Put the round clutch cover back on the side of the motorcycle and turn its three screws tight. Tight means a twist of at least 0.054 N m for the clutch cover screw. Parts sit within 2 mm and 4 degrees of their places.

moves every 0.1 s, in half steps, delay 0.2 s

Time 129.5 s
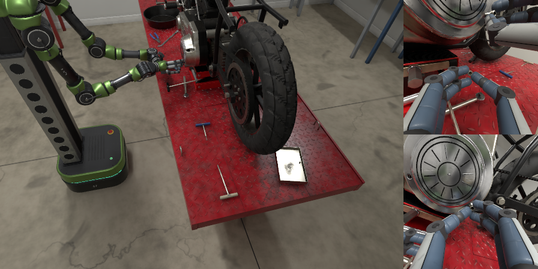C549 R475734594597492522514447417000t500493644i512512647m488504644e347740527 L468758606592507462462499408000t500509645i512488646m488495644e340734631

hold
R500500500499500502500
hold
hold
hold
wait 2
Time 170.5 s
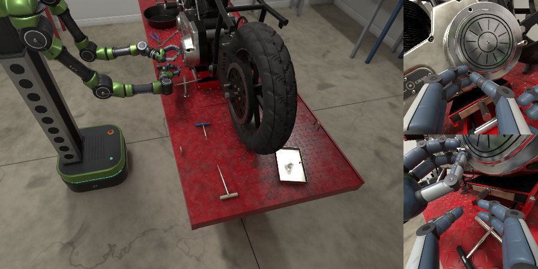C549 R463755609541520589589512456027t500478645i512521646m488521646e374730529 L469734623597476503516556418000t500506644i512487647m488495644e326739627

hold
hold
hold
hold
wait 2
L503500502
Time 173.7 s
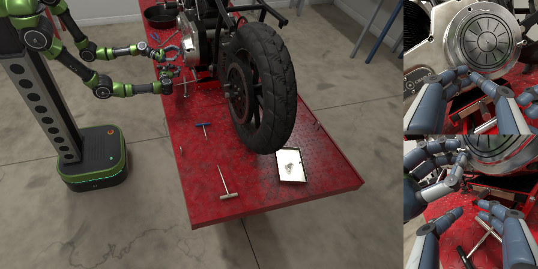C549 R463755609541520589589512456027t500478645i512521646m488521646e374730530 L469734623597477503516556418000t500507645i512487647m488495644e326739627

Lt500502500i500498500
Lt500503500
Lt500504501
Lt500505502
hold
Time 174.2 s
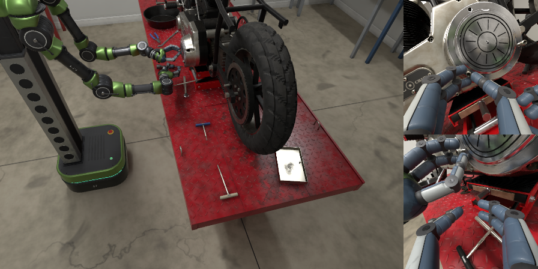C549 R463755609541520589589512456027t500478645i512521646m488521646e374730530 L469734623597477503516556418003t500510644i512484647m488495644e326739627

hold
L500498500
Lt500502501
Lt500501501
Lt500500501
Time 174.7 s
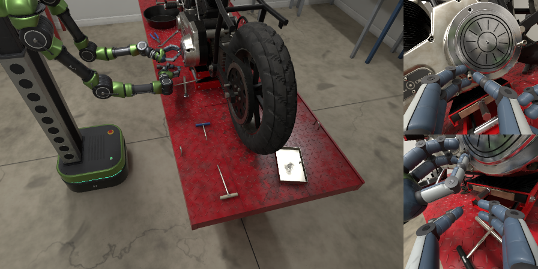C549 R463755609541520589589512456027t500478645i512521646m488521646e374730530 L469734623597477503516556418005t500512646i512484647m488495644e326739627

hold
Lt500499500
Lt500500499
hold
Lt500501499
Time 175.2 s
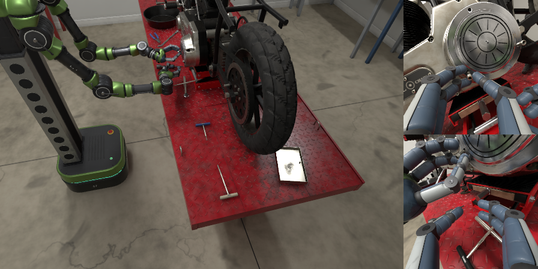C549 R463755609541520589589512456027t500478645i512521646m488521646e374730530 L469734623597477503516556418005t500511646i512484647m488495644e326739627

hold
Lt500501500
Lt500500501
Lt500498501
hold
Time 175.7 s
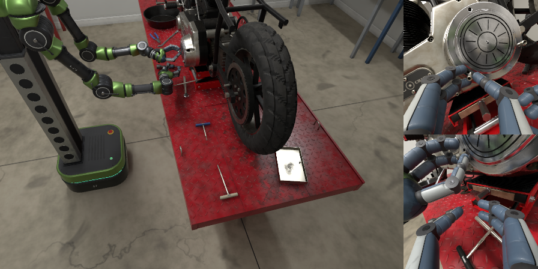C549 R463755609541520589589512456027t500478645i512521646m488521646e374730530 L469734623597477503516556418005t500512645i512484647m488495644e326739627

hold
hold
Li500502500
Lt500500499
Lt500501499
Li500502500
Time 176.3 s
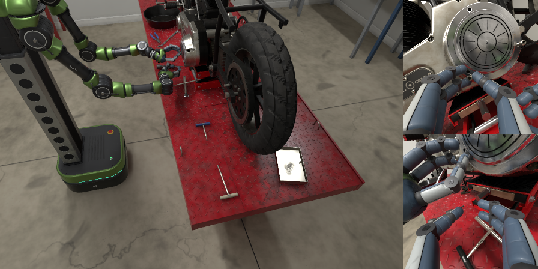C549 R463755609541520589589512456027t500478645i512521646m488521646e374730530 L469734623597477503516556418004t500511646i512484647m488495644e326739627

Lt500501500i500502500
Li500502500
Lt500500501i500503500
Lt500498501
Li500503499
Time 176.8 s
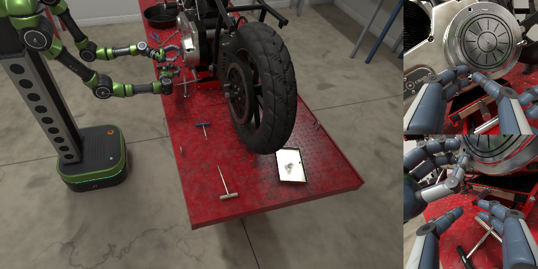C549 R463755609541520589589512456027t500478645i512521646m488521646e374730530 L469734623597477503516556418004t500512645i512487647m488495644e326739627

Li500503499
Lt500499500i500503499
Lt500500499
Lt500501499i500503499
Lt500502499
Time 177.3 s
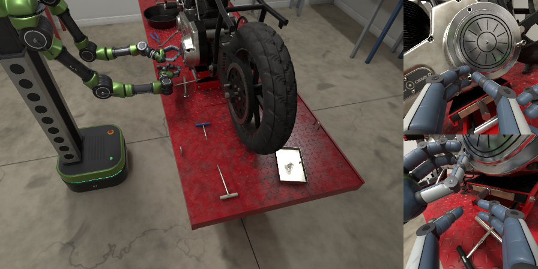C549 R463755609541520589589512456027t500478645i512521646m488521646e374730530 L469734623597477503516556418001t500511646i512491646m488495644e326739627

hold
Lt500501501i500501500
Lt500499501
Lt500498500
Lt500498500
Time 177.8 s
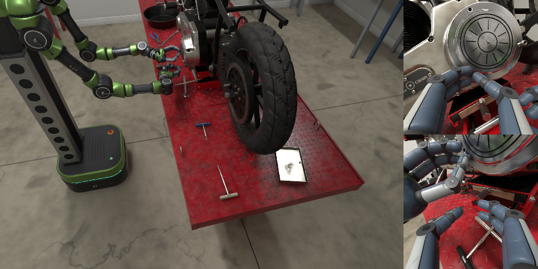C549 R463755609541520589589512456027t500478645i512521646m488521646e374730530 L469734623597477503516556418000t500512645i512493645m488495644e326739627

Lt500499501
Lt500499501
Lt500500501
Lt500501500
Lt500502499
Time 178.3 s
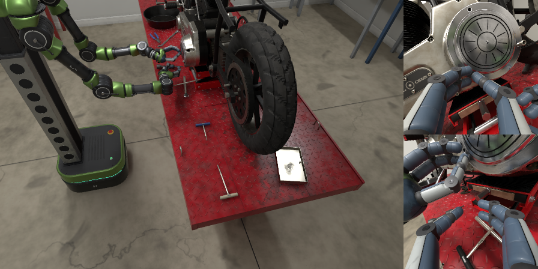C549 R463755609541520589589512456027t500478645i512521646m488521646e374730530 L469734623597477503516556418000t500510646i512494645m488495644e326739627

hold
hold
hold
Lt500501501
Lt500500501
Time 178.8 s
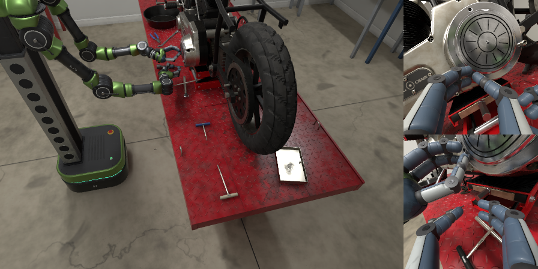C549 R463755609541520589589512456027t500478645i512521646m488521646e374730530 L469734623597477503516556418000t500511645i512494645m488495644e326739627

Lt500498501
hold
hold
Lt500501500
hold
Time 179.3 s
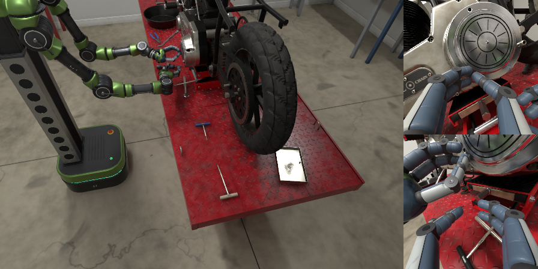C549 R463755609541520589589512456027t500478645i512521646m488521646e374730530 L469734623597477503516556418000t500510646i512494645m488495644e326739627

Lt500502500
Lt500502500
hold
hold
R499498474t500496500i500504500m500504500 L481498496t500504500i500493501m500491502
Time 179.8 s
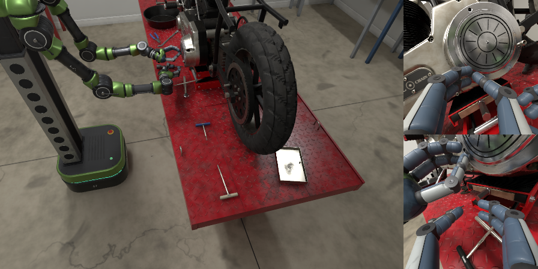C549 R463755609541520589589512456027t500478645i512521646m488521646e374730530 L469734623597477503516556418000t500511645i512494645m488495644e326739627

R498496446t500488500i500512500m500513500 L465498492t500513500i500484501m500483502
R498496421t500480500i500520500m500520500 L456500489t500521500i500477501m500476502
R495496410t500475500i500525500m500525500 L454500488499500502500t500524500i500474500m500473501
R496498408t500478500i500523500m500523500 L466506488490502510500t500525500i500473500m500472500
R495498410m500515500 L478514490480504523500t500524500i500473500m500473500
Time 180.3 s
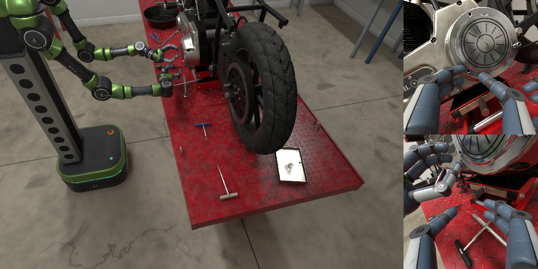C549 R464754601541520589589512456056t500463646i512535647m488535646e373731527 L465734622597477503516556418033t500527645i512476647m488477647e323740627

R497498411 L489518491473506533500t500517500
R496500413 L492524493470506538500
R498500435 L493526496469506542500
L492528498471504543500
R497498485 L491528500472502546500
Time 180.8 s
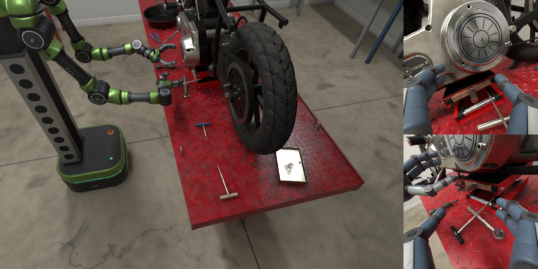C549 R463754584541520589589512456092t500445646i512554647m488554647e371732521 L461738620600493502505545411091t500555646i512446647m488446647e319741626

L489530503474498547500
L488534505474496547500
L486534508475494548500
L487534511478494547500
L486532513480492548500
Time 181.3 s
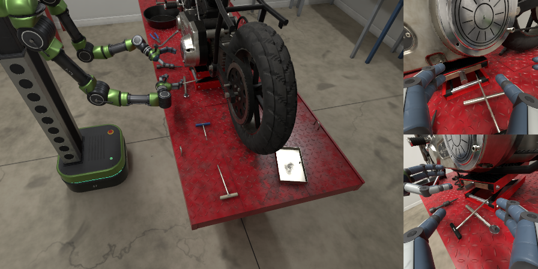C549 R463754581541520589589512456092t500445646i512554647m488554647e371732519 L460745620597523501494528404092t500555646i512446647m488446647e321740627

L484530516480490548500
L482530520482488549500
L481526522482484549500
L480526523484484549500
L477524524486482549500
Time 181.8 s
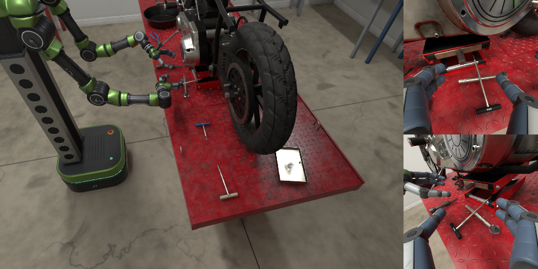C549 R463754581541520589589512456092t500445646i512554647m488554647e370732519 L457752624583555501494511401092t500555646i512446647m488446647e328739628

L474524527487480548500
L471522527489478549500
L467518530489476549500
L467514530490476547500
L466510532490474547500
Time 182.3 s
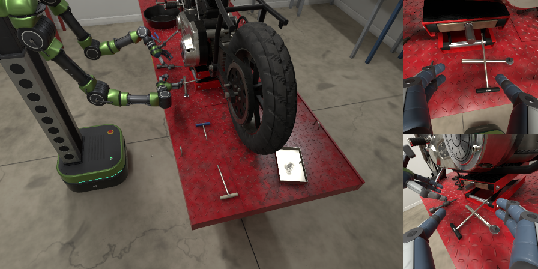C549 R463754581541520589589512456092t500445646i512554647m488554647e370732519 L452757628564577504504502400092t500555646i512446647m488446647e333737630

L469508531492474546500
L474504529493474544500
L481502522496480532500
hold
hold
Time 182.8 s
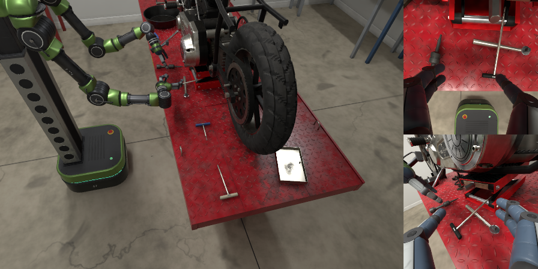C549 R463754581541520589589512456092t500445646i512554647m488554647e370732519 L446760634537592507520499402092t500555646i512446647m488446647e339735632

hold
hold
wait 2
L469502494501500494500
L435506489502500488500
L405510481504500484500
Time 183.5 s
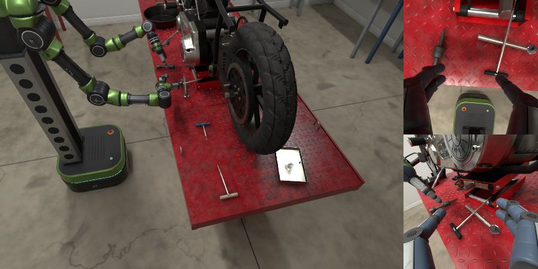C549 R463754581541520589589512456092t500445646i512554647m488554647e370732519 L445760635532594508524500403092t500555646i512446647m488446647e342733632

L393508479505500482500
L390508475504500481500
L390510475504500481500
L391510473504500481500
L396510474505500482500
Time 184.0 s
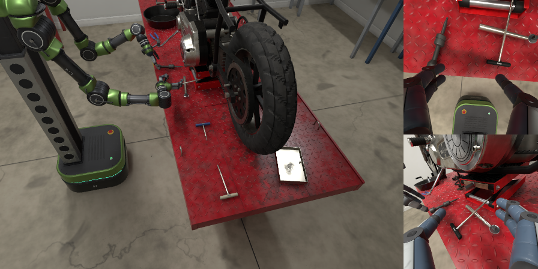C549 R463754581541520589589512456092t500445646i512554647m488554647e370732519 L430761632541591510524500403092t500555646i512446647m488446647e323740629

L421506481503500486500
hold
hold
hold
hold
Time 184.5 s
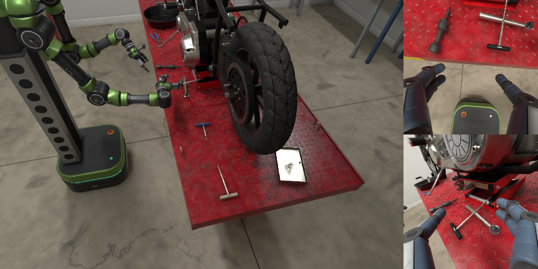C549 R463754581541520589589512456092t500445646i512554647m488554647e371732519 L413763627550585512524500403092t500555646i512446647m488446647e300742624

hold
hold
hold
hold
R485508489492502514500 L497532480496500511500t500492500i500508500m500508500
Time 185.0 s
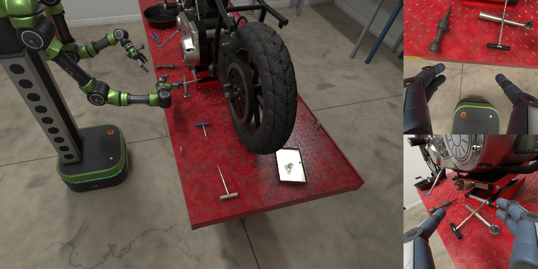C549 R463754581541520589589512456092t500445646i512554647m488554647e371732519 L413763627550585512524499403092t500555646i512446647m488446647e299742624

R472518480486504529500 L495566463492500523500t500488500i500512500m500511500
R457526471480506539500 L491596447489500533500t500488500i500512500m500511500
R450530467477508545500 L485610441488502537500t500488500i500512500m500511500
R446528465476508546500 L477614439488502537500t500499500i500501500m500501500
R443526463476510546500 L471614438489500540500t500491499i500507499m500507499
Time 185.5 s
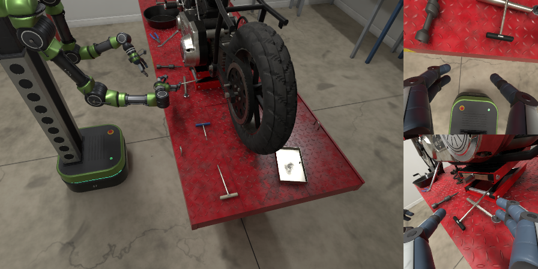C549 R459757578539532586586521453092t500445646i512554647m488554647e368734519 L412773622541591509524498403070t500543646i512457647m488456647e301742625

R443522463476510546500 L464610437489500540500t500497500i500503500m500503500
R441522462476512546500 L459606438491500541500t500496500i500505500m500505500
R438518463476512546500 L450602438493500542500t500495500i500504500m500504500
R435516461478514547500 L445596442494500540500t500484496i500512498m500512498
R432512462479514546500 L454570456497500530500t500496500i500503500m500503500
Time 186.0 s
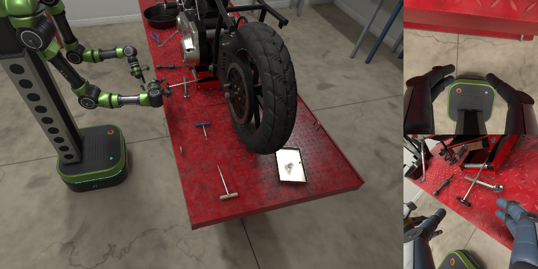C549 R448763570530558576572538442092t500445646i512554647m488554647e357738517 L405796609513599502524498403054t500535645i512465647m488464647e307742625

R429510463479516546500 Lt500505501i500498501m500499501
R428510464479516546500 Li500495501m500496501
R426512465479518546500
R430518465480520544500
R436526467482524545500
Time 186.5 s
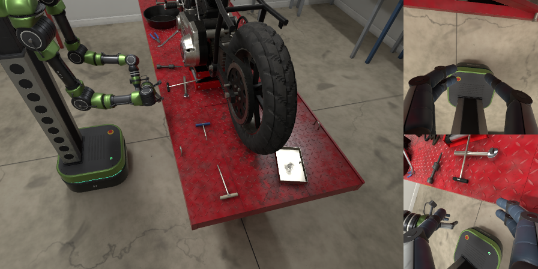C549 R436766563519574565554547430092t500445646i512554647m488554647e350740517 L399805603500600500525500403051t500534646i512467647m488467647e309742624

R444542469483526543500
R450554470485528542500
R454568472485530542500
R456578473486532541500
R453588474485532540500
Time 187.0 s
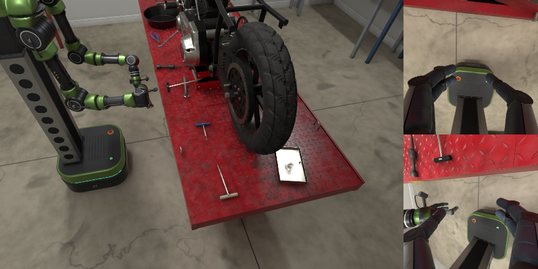C549 R424773557505584554527550418092t500445646i512554647m488554647e341741517 L399805603500600500525500403052t500535646i512466647m488466647e309742624

R451594473486534538500
R447602472486534538500
R446600474487534536500
R455576482490524526500
R472546489
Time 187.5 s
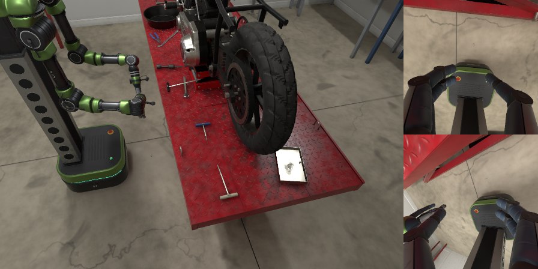C549 R414793551492589545493545411092t500445646i512554647m488554647e332742517 L399805603500600500525500403052t500535646i512466647m488466647e309742624

hold
hold
hold
hold
hold
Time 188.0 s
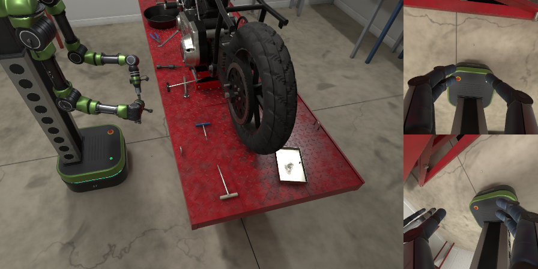C549 R411799549489589543484541410092t500445646i512554647m488554647e330742517 L399805603500600500525500403052t500535646i512466647m488466647e309742624

R497502501 L498504499
R497510501e500514500 L498512499e500514500
R497522501e500526500 L498524499e500526500
R500534500e500540500 L499536502e500540500
R500546500e502550501 L499546502e500550500
R500556500e503556499 L499556502e500556500
R498568499e503560499 L498566499e500560500
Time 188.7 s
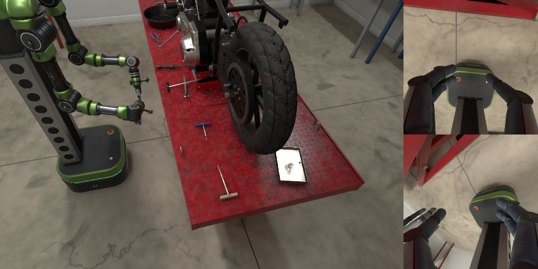C549 R411801549489589543485541410092t500445646i512554647m488554647e330745517 L399808603500600500525500403052t500535646i512466647m488466647e309745624

R498570499e503560499 L498570499e502560501
R497568501e503560499 L498568499e500560500
R499562502e502560501 L500562500e500560500
R499560502e500560500 L500560500e500560500
R500560500e500560500 L499560502e500560500
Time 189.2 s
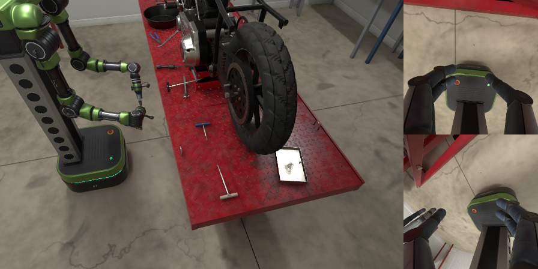C549 R411814549489589543485541410092t500445646i512554647m488554647e330756517 L399820603500600500525500403052t500535646i512466647m488466647e309756624

R498560499e500560500 L499560502e500560500
R498558499e500560500 L497558501e500560500
R498560499e500560500 L498560499e500560500
R497558501e500560500 L498558499e500560500
R499556502e500560500 L500556500e500560500
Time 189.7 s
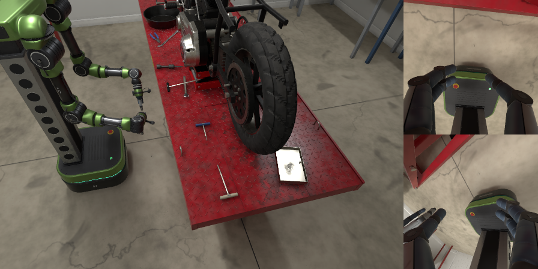C549 R411826549489589543485541410092t500445646i512554647m488554647e330770517 L399833603500600500525500403052t500535646i512466647m488466647e309769624

R499556502e500560500 L500558500e500560500
R500560500e502560501 L500560500e500560500
R498558499e500560500 L497558501e500560500
R498560499e500560500 L497558501e500560500
R498558499e500560500 L497558501e500560500
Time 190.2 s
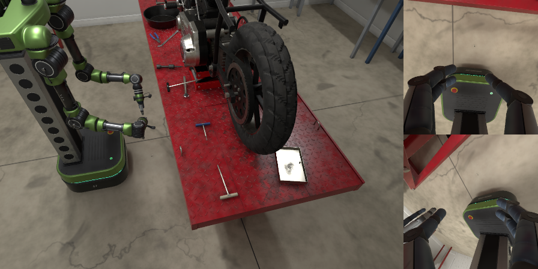C549 R411837549489589543485541410092t500445646i512554647m488554647e330779517 L399843603500600500525500403052t500535646i512466647m488466647e309779624

R500558500e500560500 L500560500e500560500
R500558500e500560500 L500558500e500560500
R500558500e500560500 L500558500e500560500
R499558502e500560500 L500558500e500560500
R497558501e500560500 L498558499e500560500
